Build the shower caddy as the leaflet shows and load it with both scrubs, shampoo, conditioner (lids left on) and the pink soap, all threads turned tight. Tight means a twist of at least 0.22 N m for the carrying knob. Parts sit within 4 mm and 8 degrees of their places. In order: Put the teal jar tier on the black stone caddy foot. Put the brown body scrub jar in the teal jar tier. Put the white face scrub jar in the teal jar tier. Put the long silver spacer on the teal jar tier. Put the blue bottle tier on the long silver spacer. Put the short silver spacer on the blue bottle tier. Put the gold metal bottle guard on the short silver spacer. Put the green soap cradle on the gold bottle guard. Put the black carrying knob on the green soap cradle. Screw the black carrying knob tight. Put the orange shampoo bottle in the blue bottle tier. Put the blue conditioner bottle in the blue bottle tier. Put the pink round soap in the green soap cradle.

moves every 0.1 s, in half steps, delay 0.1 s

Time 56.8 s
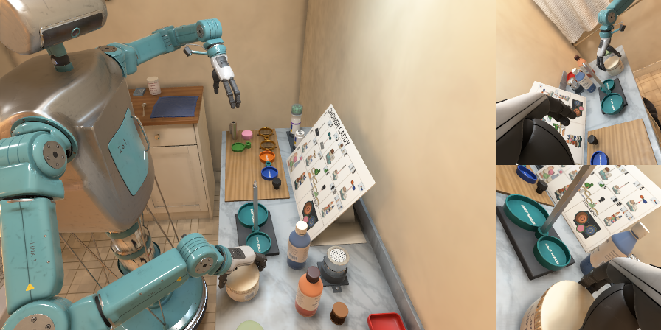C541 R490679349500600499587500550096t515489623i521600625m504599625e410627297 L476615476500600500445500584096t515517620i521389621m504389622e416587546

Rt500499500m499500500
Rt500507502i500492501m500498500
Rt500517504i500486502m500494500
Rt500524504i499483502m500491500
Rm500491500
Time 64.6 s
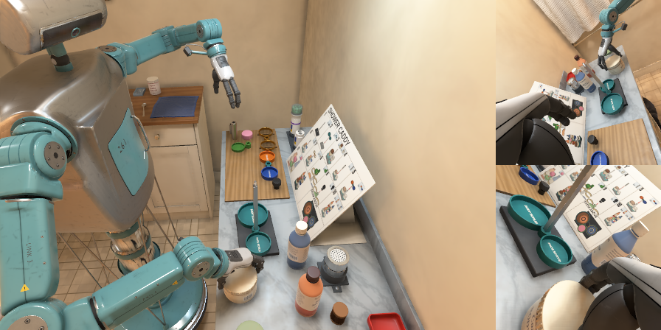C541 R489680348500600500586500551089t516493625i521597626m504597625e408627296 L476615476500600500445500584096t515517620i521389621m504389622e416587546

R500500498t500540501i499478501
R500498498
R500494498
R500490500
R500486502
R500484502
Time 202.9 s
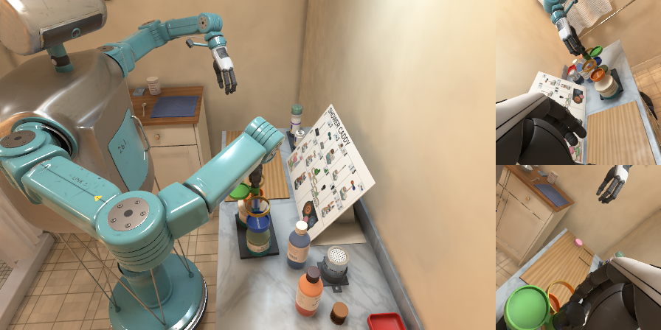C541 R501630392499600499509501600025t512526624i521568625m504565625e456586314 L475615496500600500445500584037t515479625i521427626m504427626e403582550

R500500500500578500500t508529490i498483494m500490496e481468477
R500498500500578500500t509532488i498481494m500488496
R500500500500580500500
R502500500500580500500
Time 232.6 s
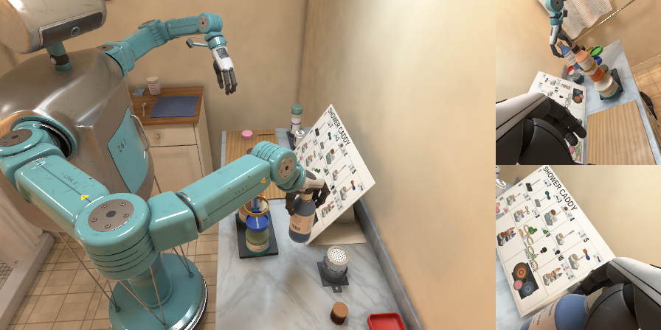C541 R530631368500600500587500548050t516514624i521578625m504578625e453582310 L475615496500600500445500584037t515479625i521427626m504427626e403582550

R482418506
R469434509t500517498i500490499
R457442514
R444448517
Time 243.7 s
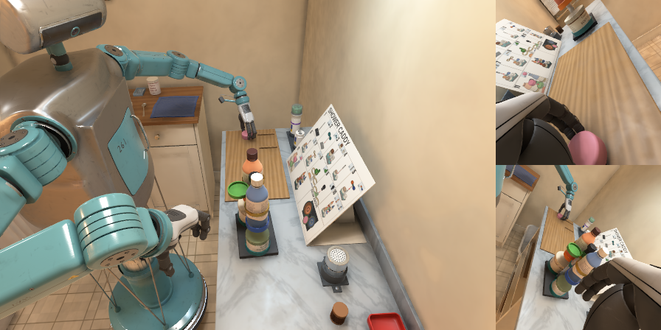C541 R467615326500600500545500589073t515503624i521590626m504590625e394583280 L492688529500600500452500588050t515485625i521421625m504419625e422609538

Li500505500m500505500
Lt500501500i500499500
Li500499500m500504500
Lt500498500i500502500m500499500
Lt500492499i500505500m499500500
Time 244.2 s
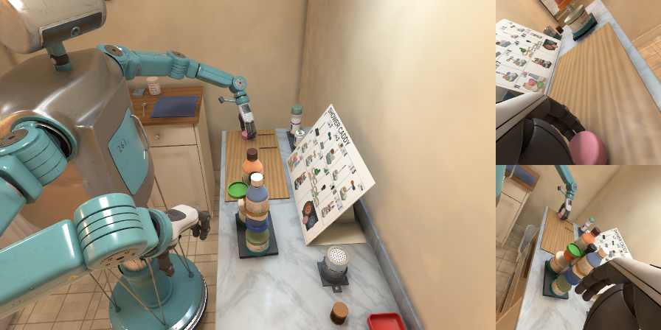C541 R467615326500600500545500589073t515503624i521590626m504590625e394583280 L492688529500600500452500588046t515485625i521424625m504423625e422609538

Lt501488498i500507499m500501499
Lt501488498i500507499m500503499
Li500508499m500504500
Lm500504500
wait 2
L499474498500504500500
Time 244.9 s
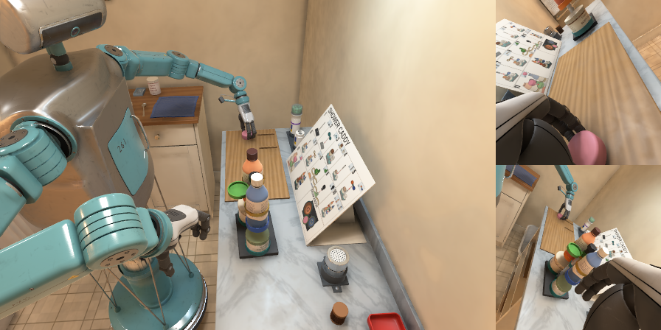C541 R467615326500600500545500589073t515503624i521590626m504590625e394583280 L492688529500600500452500588043t515483624i522424626m504424625e422609538

L498446491500510500500
L488432466500516500500
L477434434500518500500e475456527
L471442412500518500500
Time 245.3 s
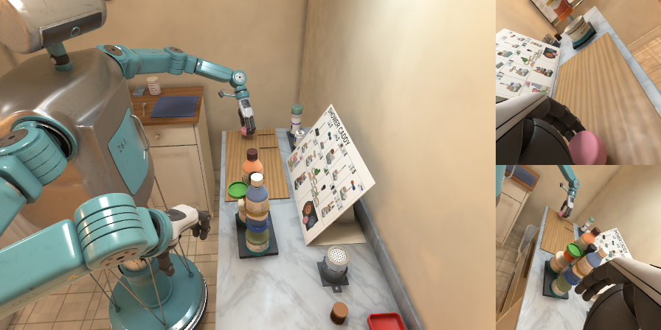C541 R467615326500600500545500589073t515503624i521590626m504590625e394583280 L491678524500600500459500591043t515483624i522424626m504424625e418602542

L467448403500514500500
L466454400500512502500
L468454399500512502500
L470454399498512500500
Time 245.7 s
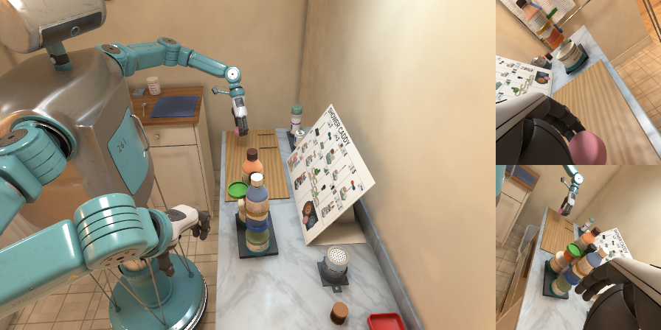C541 R467615326500600500545500589073t515503624i521590626m504590625e394583280 L485668507500600501467499594043t515483624i522424626m504424625e415597545

L472454400498512500500
L474454400498510500500e518488494
L474452399500510502500e527486490
L474452399500510502500e535488486
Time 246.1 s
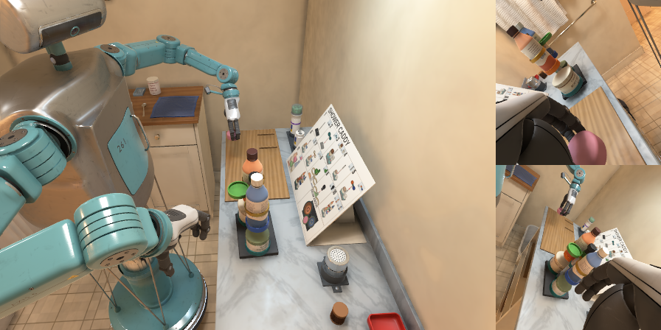C541 R467615326500600500545500589073t515503624i521590626m504590625e394583280 L478657483500600500476500597043t515483624i522424626m504424625e418594544

L476450399500510500500e542492480
L478450399498510500500e545492476
L483448399498510500500e556490467
L486448400500508502500e565488457
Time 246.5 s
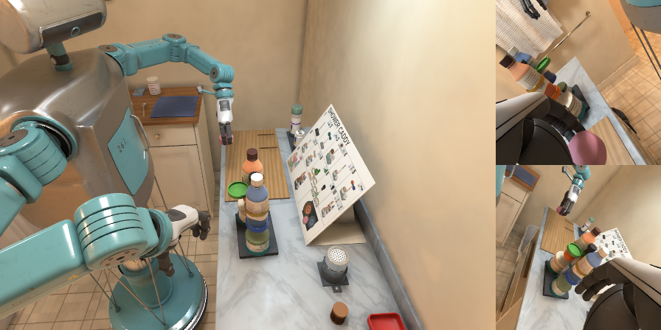C541 R467615326500600500545500589073t515503624i521590626m504590625e394583280 L473647462500600500483500599043t515483624i522424626m504424625e427592539

L491450399500508502500e569486449
L497450398500510500500e571482440
L503450398498512500500e571480431
L512450398498512500500
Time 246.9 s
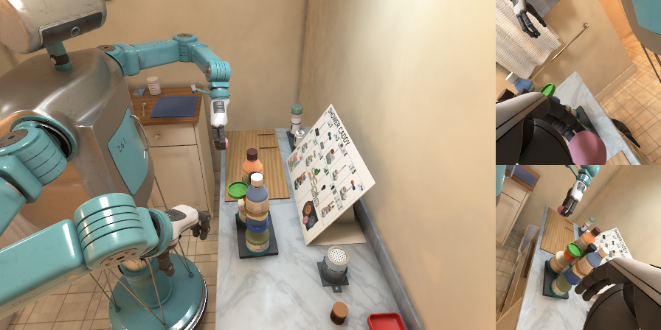C541 R467615326500600500545500589073t515503624i521590626m504590625e394583280 L472638444500600501489499599043t515483624i522424626m504424625e439590530

L518452397500512500500
L526452399500512500500
L530452400498512500500
L535454402498512500500
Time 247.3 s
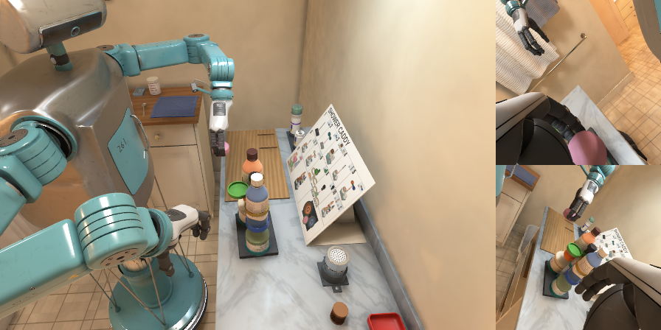C541 R467615326500600500545500589073t515503624i521590626m504590625e394583280 L475628422499600501498499600043t515483624i522424626m504424625e453585512

L539458403500514500500e535474395
L544472402500516498500
L543494406499516498500
L532536432498512500500
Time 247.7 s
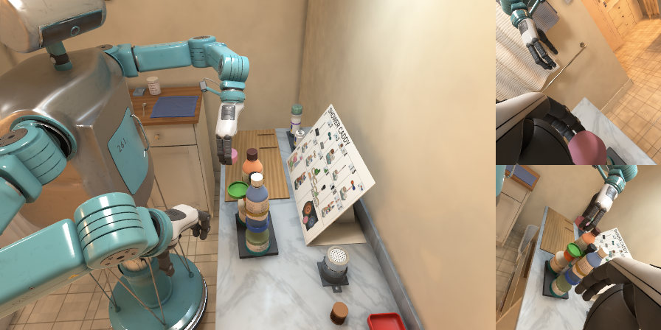C541 R467615326500600500545500589073t515503624i521590626m504590625e394583280 L483619402499600501508499600043t515483624i522424626m504424625e461581490

L520570462498508500500
L509574488
L502556499500502498500
L500530502
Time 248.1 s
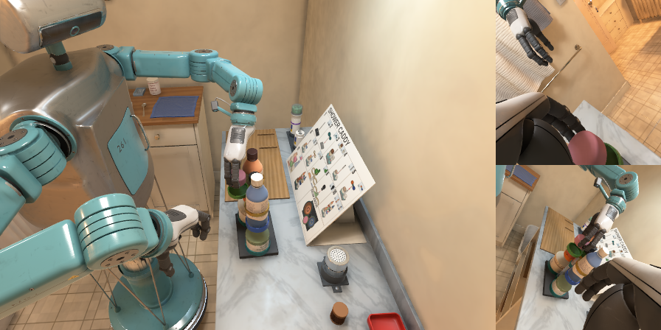C541 R467615326500600500545500589073t515503624i521590626m504590625e394583280 L488630391499600500515500599043t515483624i522424626m504424625e462588477

L500512500
Le501494502
hold
hold
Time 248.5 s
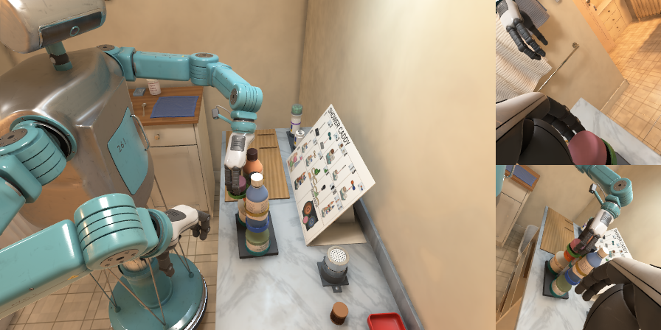C541 R467615326500600500545500589073t515503624i521590626m504590625e394583280 L488634392500600501515499599043t515483624i522424626m504424625e461589477

hold
hold
L500500500498500500500
L502504500
L504506501496500499500i499508499m501504499
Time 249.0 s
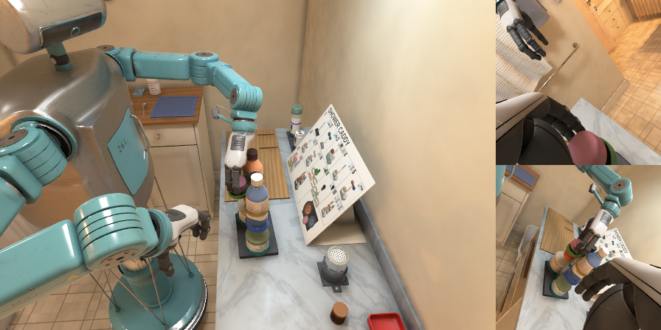C541 R467615326500600500545500589073t515503624i521590626m504590625e394583280 L488634392500600500515500599043t515483624i522424626m504424625e462589478

L504508501496500499500
L502508500
L500510500
L500510500
